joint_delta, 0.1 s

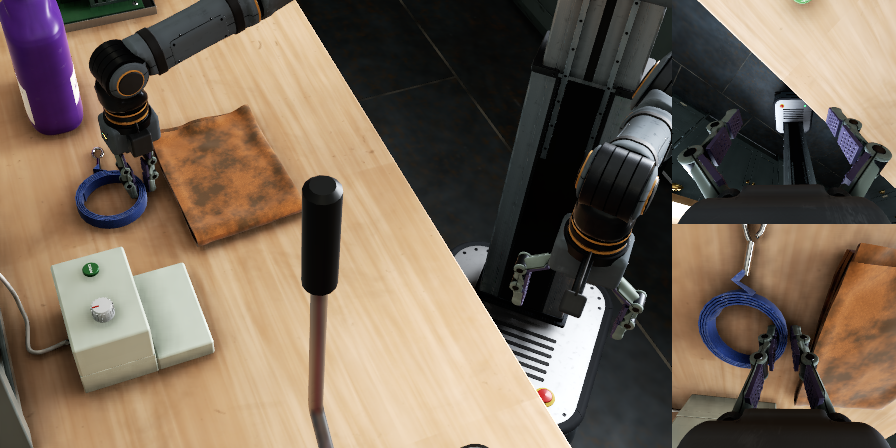R joints 34 41 38 34 -81 94, 482 -592 21, 0 0 -100, -82 58 0, 17. L joints 46 -17 69 -13 -116 7, 599 84 204, 0 0 -100, 0 -100 0, 106. Torso joints 883. Camera 1313 58 1103, -61 -23 -75, -39 92 3

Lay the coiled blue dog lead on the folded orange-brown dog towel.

R474518563522462523491 L499500503500499499500
